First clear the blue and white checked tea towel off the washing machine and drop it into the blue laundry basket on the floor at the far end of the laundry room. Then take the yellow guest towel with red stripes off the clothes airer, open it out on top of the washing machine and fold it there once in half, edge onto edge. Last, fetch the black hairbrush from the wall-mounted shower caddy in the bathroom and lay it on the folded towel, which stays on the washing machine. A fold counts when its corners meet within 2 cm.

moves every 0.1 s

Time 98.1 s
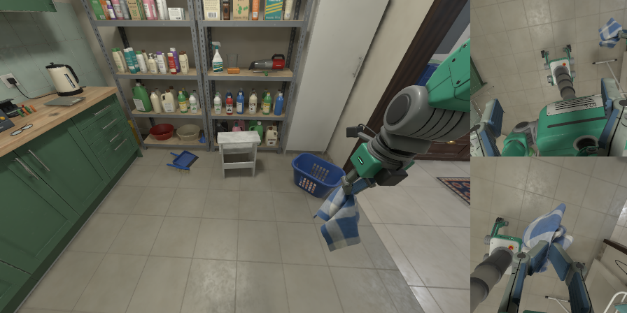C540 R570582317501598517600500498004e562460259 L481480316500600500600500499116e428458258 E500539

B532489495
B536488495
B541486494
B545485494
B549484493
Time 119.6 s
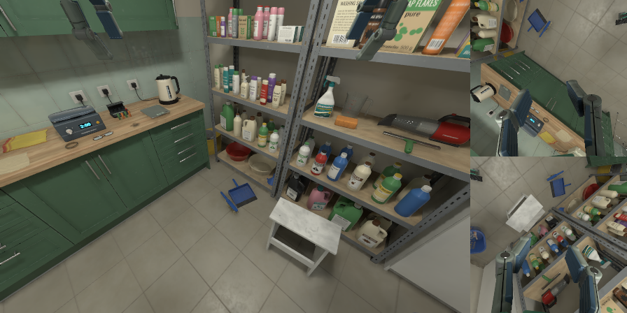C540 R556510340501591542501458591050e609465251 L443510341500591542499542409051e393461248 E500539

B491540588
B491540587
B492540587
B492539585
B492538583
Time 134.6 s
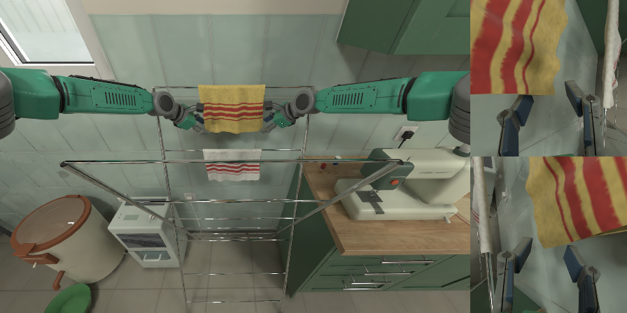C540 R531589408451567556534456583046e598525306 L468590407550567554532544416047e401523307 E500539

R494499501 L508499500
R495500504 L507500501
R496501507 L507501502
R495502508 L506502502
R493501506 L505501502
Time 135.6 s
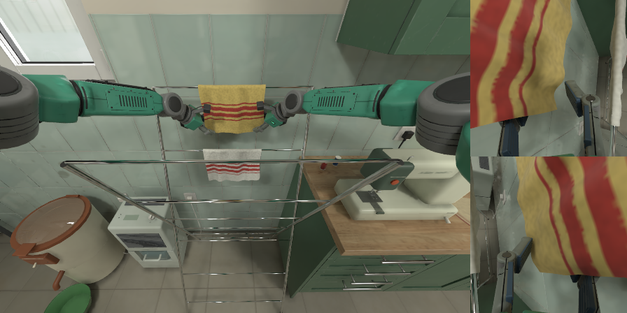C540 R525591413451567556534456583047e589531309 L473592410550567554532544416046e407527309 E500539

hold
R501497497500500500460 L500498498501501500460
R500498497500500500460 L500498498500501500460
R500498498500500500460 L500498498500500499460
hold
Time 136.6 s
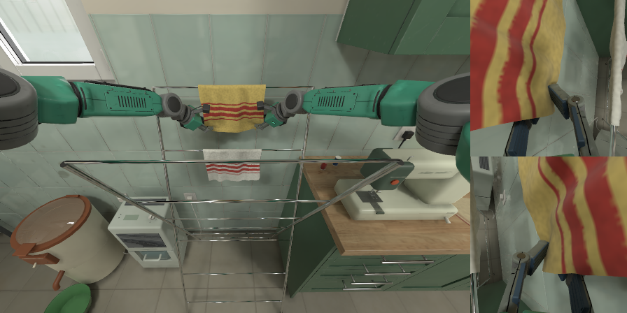C540 R525591413451567556534456583006e589531309 L473592410551567554532544416003e406527309 E500539

R500498497500500499495
R500498498
hold
hold
hold
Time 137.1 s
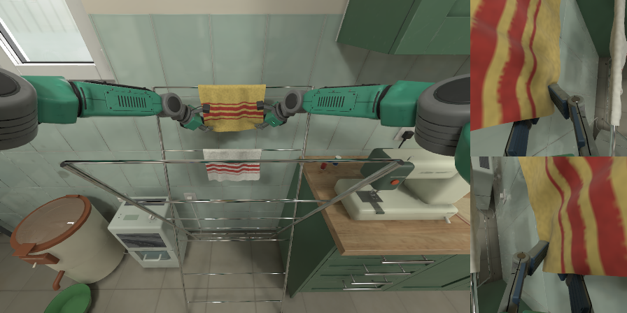C540 R525591413451567555534456583004e590531309 L473592410551567554532544416003e406527309 E500539

hold
hold
R500496491 L500496493
R500494480 L501493485
R500491470 L501489476
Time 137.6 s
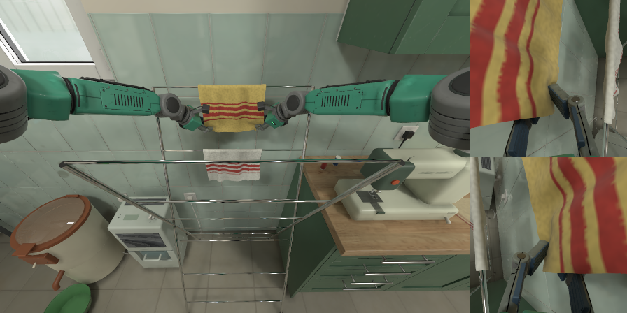C541 R525590408451567556534456583004e592527307 L473591406551566554532544416003e404524308 E500539

R500490464 L501487469
R500490464 L500488470
R499492469 L499491475
R499495479 L500494483
R499498489
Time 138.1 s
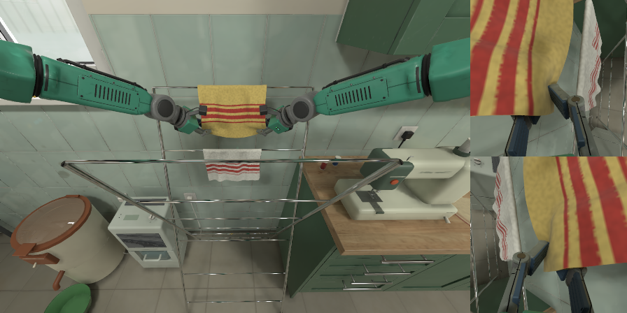C540 R525587394451567556534456583004e595510303 L473587395551566555532544416003e402510304 E500539

hold
hold
hold
R500498498
hold
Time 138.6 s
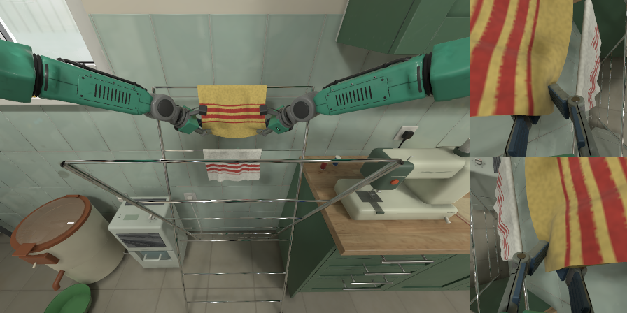C540 R525587394451567556534456583004e595510302 L473587395551567554532544416003e402510304 E500539

R500497498 L501497498
hold
hold
hold
hold
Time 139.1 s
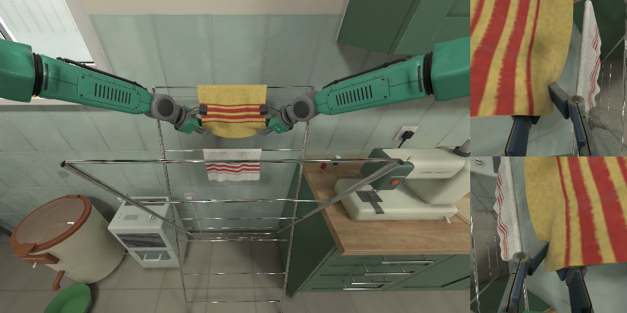C540 R525587394451567556534456583004e595510302 L473587395551567554532544416003e402510303 E500539

hold
hold
hold
hold
hold
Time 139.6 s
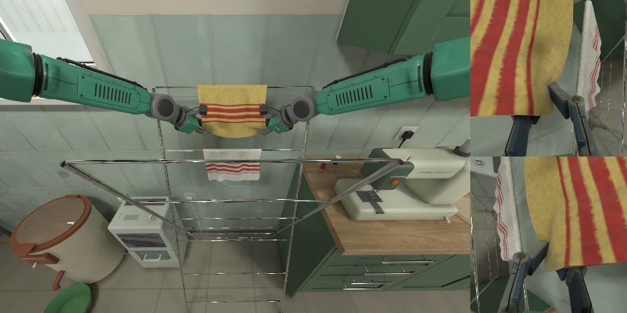C540 R525587394451567556534456583004e595510302 L473587395551567554532544416003e402510303 E500539

hold
hold
hold
hold
hold
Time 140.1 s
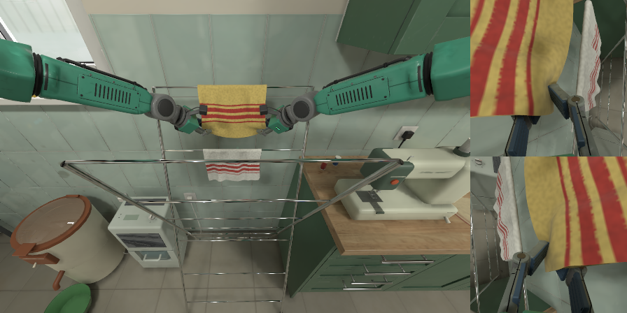C540 R525587394451567556534456583004e595510302 L473587395551567554532544416003e402510303 E500539

hold
R500491490 L500490489
R499482481 L500482480
R499472471 L500473472
R499469466500500500500 L501469467
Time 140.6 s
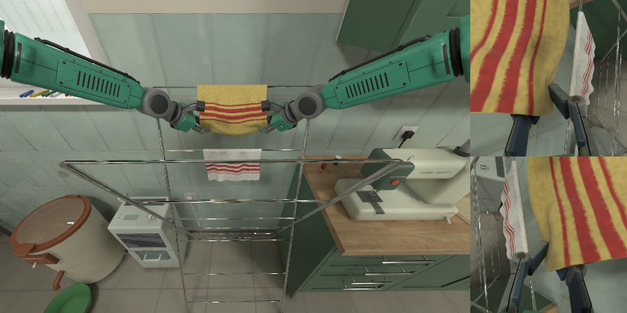C540 R525579386451567556534456583004e595500297 L473579386551566555532544416003e401501299 E500539

R500468466500500501500 L501467467
R499468469499500501500 L501467469499499499500
R499466473498501503500 L501466472498498497500
R500462475498503505500 L500462475498498496500
R500456477498504507500 L500456478498497493500
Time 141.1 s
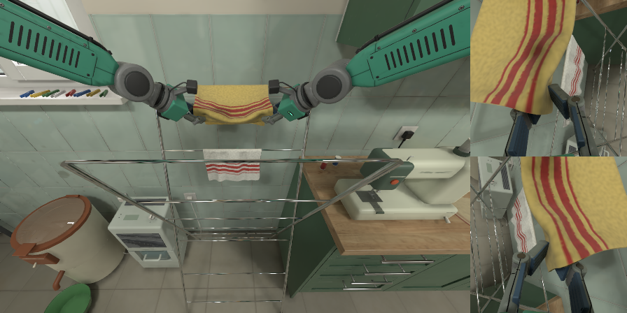C540 R525561372449565557539459582004e596482284 L473561372553565555537541416003e399483286 E500539

R499451479497505510500 L501451479497495490500
R499448482496506512500 L501448482496493488500
R500447485496507513500 L501447485496493487500
R500447486496507514500 L501446486496493487500
R499447486496507514500 L500447486496493487500
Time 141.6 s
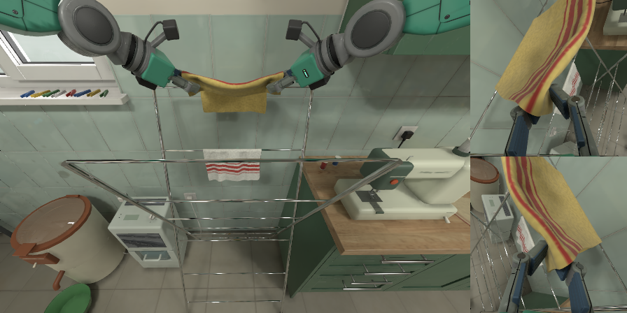C540 R525534364442556559557475579004e606475271 L473534364559556558555525420003e391474272 E500539

R500446486496508514500 L500446486496492487500
R500445485496508514500 L500446486496492486500
R500446485496507514500e510493480 L500446485496493486500e491494480
R500446486497507514500e508494481 L500446485496493486500e493494480
R500446487496508513500e504492481 L500446486496492487500e498491479
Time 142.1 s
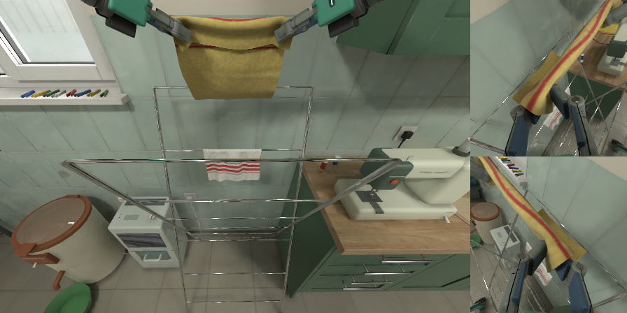C540 R525506357438545564571497571004e611469258 L473506357563546562569503428003e386469258 E500539

R500446486496508513500 L500446487496492487500
R500445485497508514500 L500445486496492487500
R500446485497508514500 L500446485496492486500
R501446486496507514500 L499446485496492486500
R501447486496507514500 L499447486496493486500e502495485
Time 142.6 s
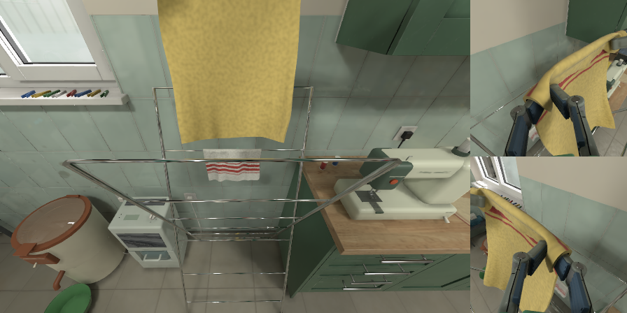C540 R525477350437534570578520560004e610464246 L473477350564535568577480439003e388463246 E500539

R501448487497508513500e495494486 L499447487497493487500e496500493
R501451488497507512500e500498493 L498451488497493488500e493503499
R501461491497506510500e503501499 L498461491497494490500e495503501
R502472494498504508500e502502501 L498473494498495493500e498502502
R503486497e501501501 L499485497499497496500
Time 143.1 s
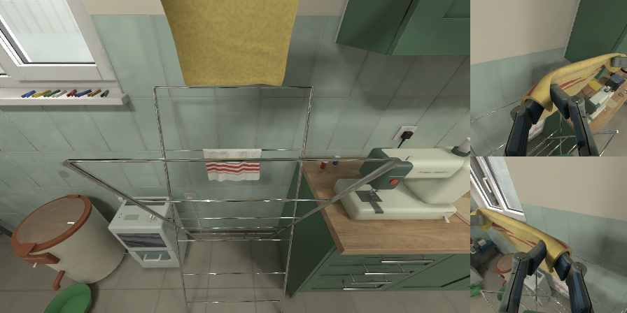C540 R524458346439527574578536551004e610462241 L473458346562528573577465447003e386463243 E500539

R503494498e501501502
R502499499500501500500e501500502 L498499499
Re500500502
R502500499
hold
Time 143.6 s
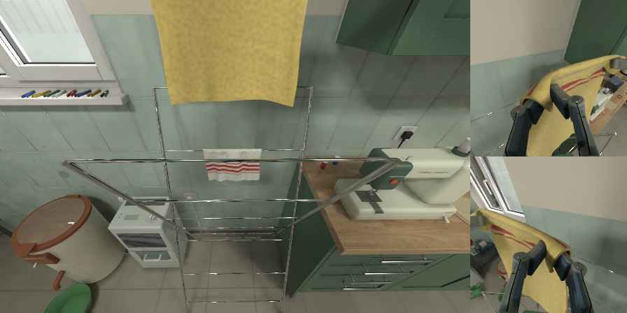C540 R524457345439527575578537550004e610462241 L473457346562528573577463448003e386463243 E500539

hold
hold
hold
B496501502
B487503506
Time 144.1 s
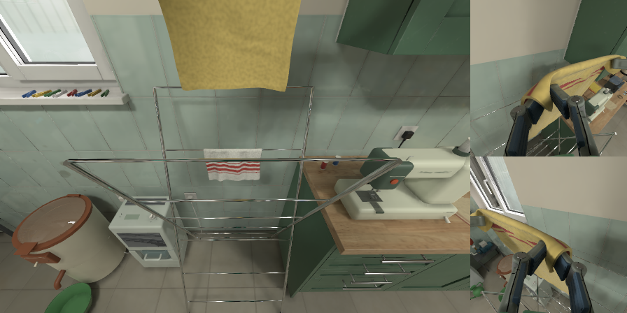C540 R524457345439527574578537550004e610462240 L473457346562528573577463448003e386463243 E500539

B477506510
B469508514
B460510518
B452511522
B445512525
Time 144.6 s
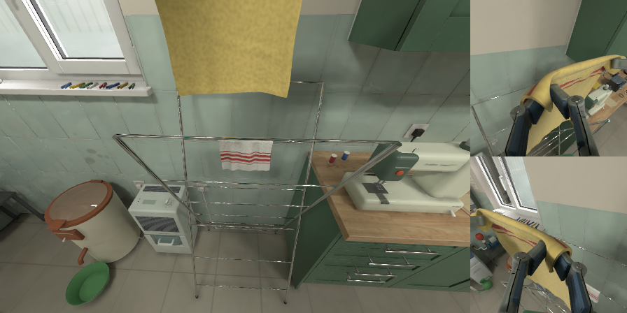C540 R524457345439527574578537550004e610462242 L473457345562528573577463448003e386463246 E500539

B440513527
B435514529
B433515531
B431515532
B431515531
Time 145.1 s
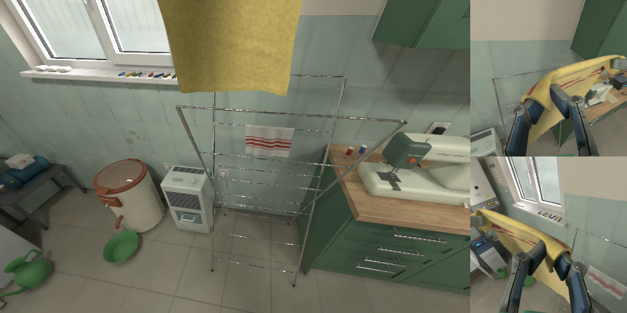C540 R524457345439527575578537550004e611462243 L473457345563528573577463448003e388463248 E500539

B432515531
B435515530
B439514528
B444513525
B450511522
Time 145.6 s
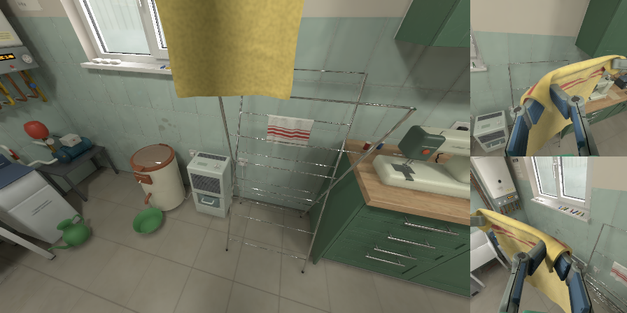C540 R524457345439527575578537550004e611462241 L473457346563527573577463448003e387463244 E500539

B458509519
B466508516
B475506512
B484504507
B493502503
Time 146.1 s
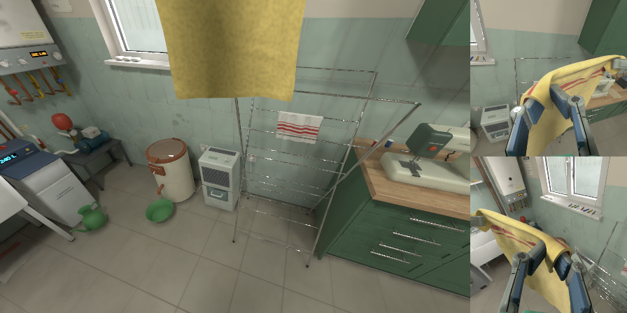C540 R525457345439527575578537550004e611462242 L473457346563527573577463448003e388463245 E500539

B499502502
B501505503
B500509505
B500514507
B499518509
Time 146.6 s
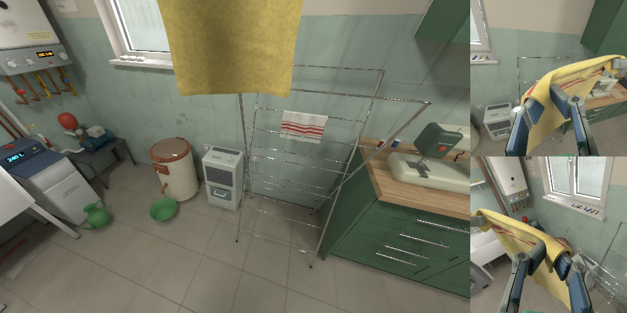C540 R524457345439527575578538550004e609462240 L473457346562528573577464448003e385463243 E500539

B499522511
B498525514
B498528516
B498531518
B498535520
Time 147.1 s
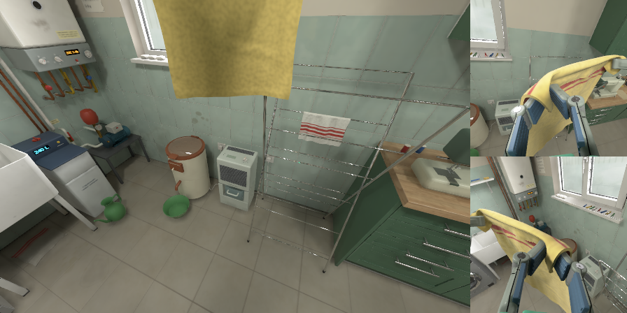C540 R523457345439527575578537550004e610462240 L472457346562528573577463448003e386463244 E500539

B497539522
B497542524
B497545525
B497548527
B496552529
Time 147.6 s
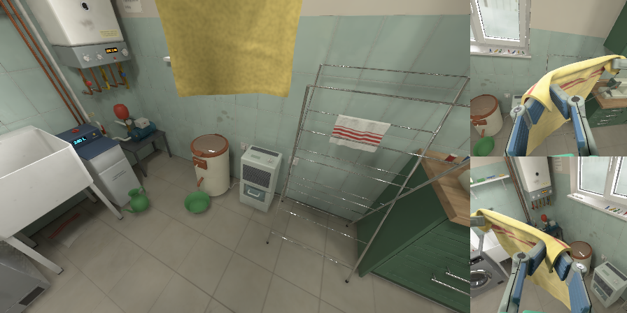C540 R524457345439527575578538550004e611462240 L472457346562528573577463448003e387463244 E500539

B496555531
B495557532
B495560533
B495562535
B495565536
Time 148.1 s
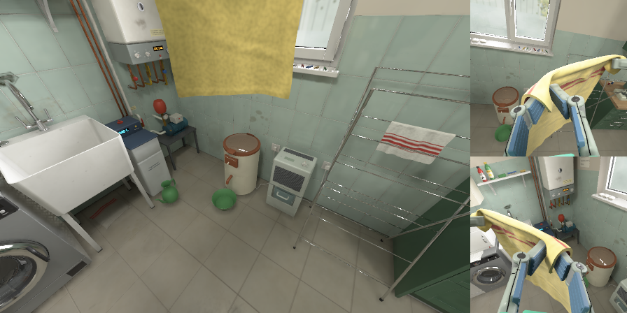C540 R524457345439527575578538550004e612462239 L472457346562528573577463448003e388463244 E500539

B494566537
B494568538
B494570540
B494572541
B494574541
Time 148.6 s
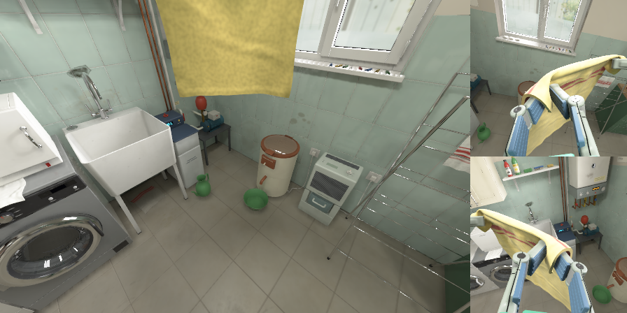C540 R524457345439527575578538550004e613462239 L472457346562528573577463448003e389463244 E500539

B494575542
B493576543
B493576543
B493577543
B493577543
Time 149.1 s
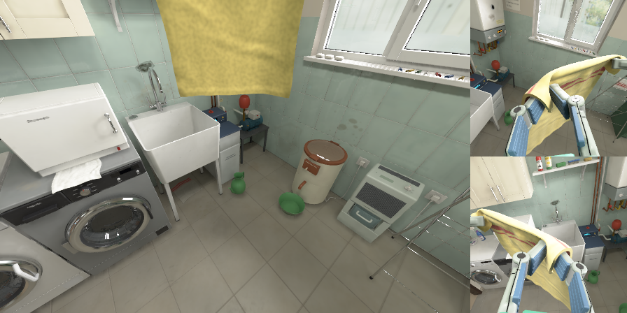C540 R524457345439527575578538550004e614462239 L472457345563528573577463448003e390463244 E500539

B493578544
B493577544
B493577543
B493577543
B494577543
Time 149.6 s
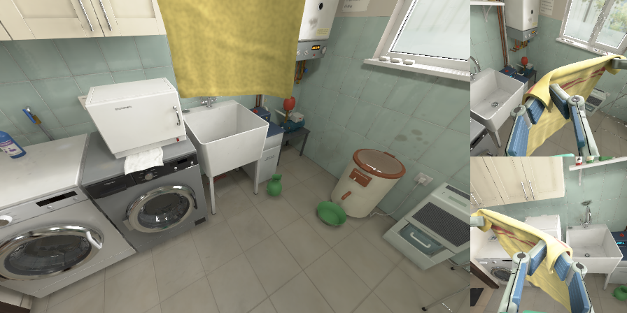C540 R524457345439527575578538550004e614462239 L473457345563528573577463448003e390463244 E500539

B494576543
B493575542
B493574541
B494572541
B494571540
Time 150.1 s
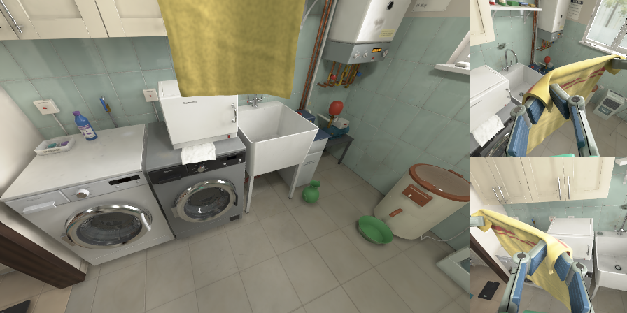C540 R524457345439527575578537550004e610462240 L473457345563527573577463448003e386463243 E500539

B494569539
B494568538
B495565537
B495563535
B495561534
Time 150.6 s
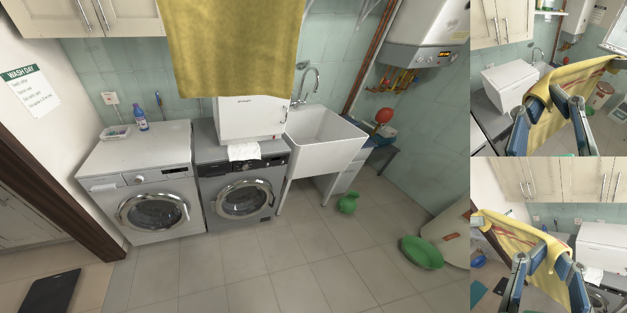C540 R524457345439527575578537550004e610462240 L473457346563527573577463448003e387463243 E500539

B495558533
B496555531
B496553529
B496550528
B496547527
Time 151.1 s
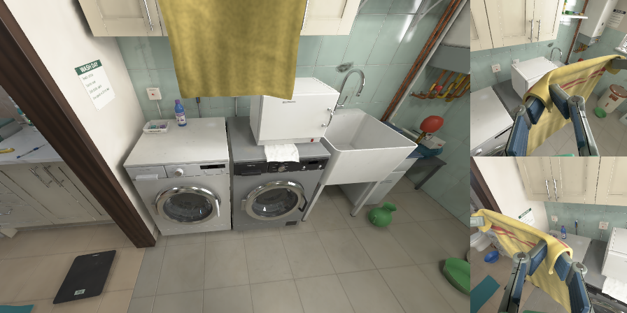C540 R524457345439527575578537550004e613462239 L473457346563527573577463448003e390463244 E500539

B497543525
B497540522
B498537520
B498533519
B498530517
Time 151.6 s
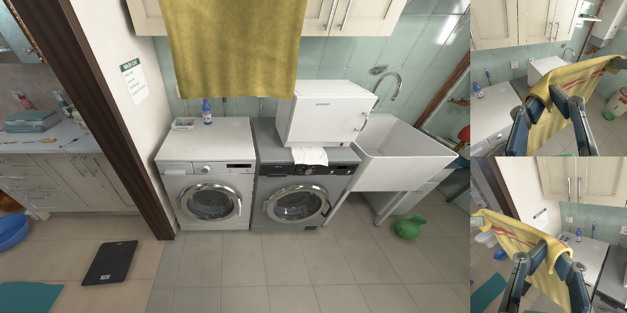C540 R525457345439527575578537550004e611462241 L473457346563527573577463448003e387463243 E500539

B498526515
B499523513
B499519511
B499515508
B499511506
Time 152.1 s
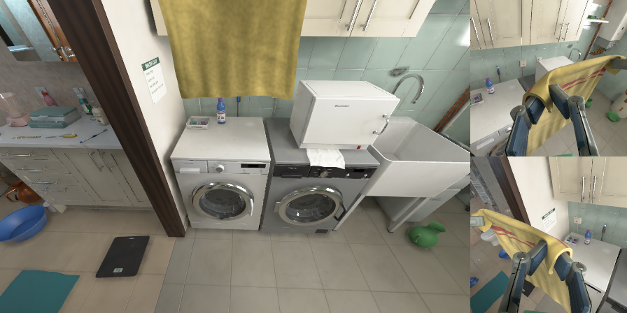C540 R525457345439527575578537550004e612462240 L473457346563527573577463448003e388463243 E500539

B500507504
hold
hold
hold
hold
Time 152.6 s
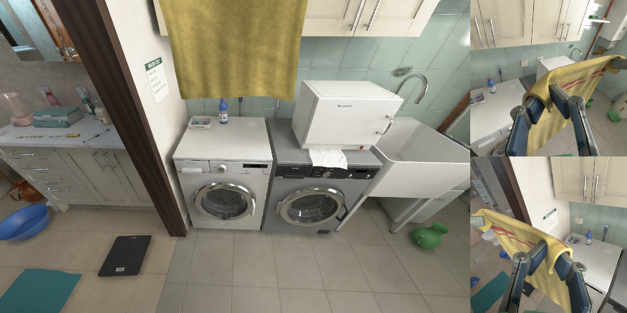C540 R525457345439527575578538550004e611462241 L473457346562528573577463448003e387463243 E500539

hold
hold
hold
hold
hold
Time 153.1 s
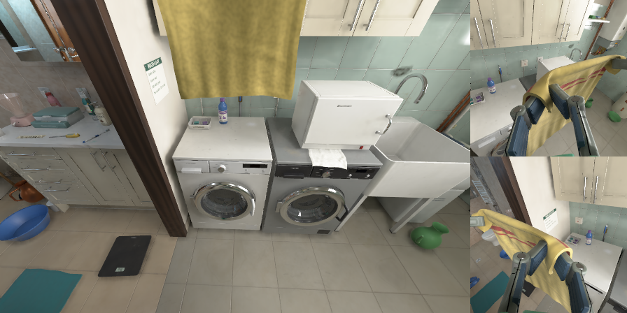C540 R524457345439527575578538550004e610462241 L473457346562528573577463448003e386463243 E500539

hold
R500499498 L500498498500500500500
hold
hold
R502511502500500501500 L499512502500499499500
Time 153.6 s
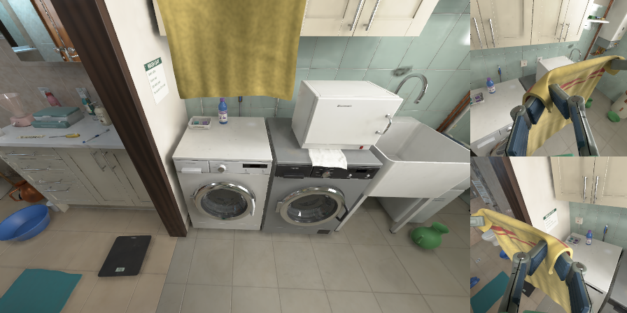C540 R524457345439527575578538550004e609462241 L473456345563528573577463448003e386463243 E500539

R502524506500501503500 L500525506500499498500
R503537510500502504500e503503505 L500538511500498496500
R503546513499502505500e500501506 L500547513499497495500
R503552514499502506500e494499506 L500552514499497494500
R503553514499502506500 L500553514499497494500
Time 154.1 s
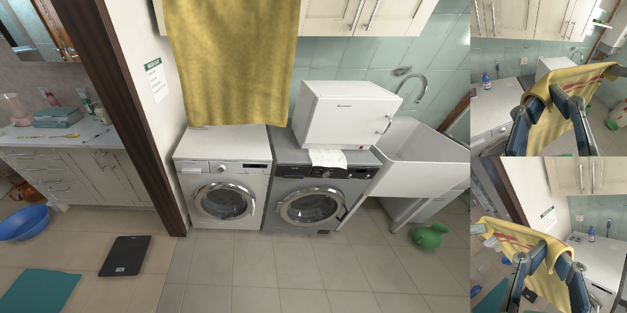C540 R525476351439523576576545547004e609462242 L474476351562523575575456451003e387463244 E500539

R503552512499502505500 L499552513499498495500
R503551512499503505500 L499550512499498495500
R503551512499503505500 L499550513499497494500
R503553513499503506500e472497523 L498553513499497494500e523499524
R504553513499503506500e473501528 L499553513499497494500e521502529
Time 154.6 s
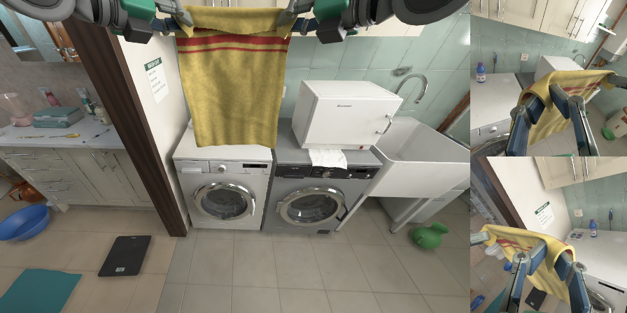C540 R525506359440518578573554543004e597459248 L474506360562518577571447455003e396462252 E500539

R504553512499504506500e477506533 L499553512498496494500e519507533
R504550508497505506500e480508531 L498550508497495494500e518508531
R503547502495506507500 L497547502495494493500
R502543495493508508500 L496542495493492492500
R502539490490510508500 L496539490490490492500
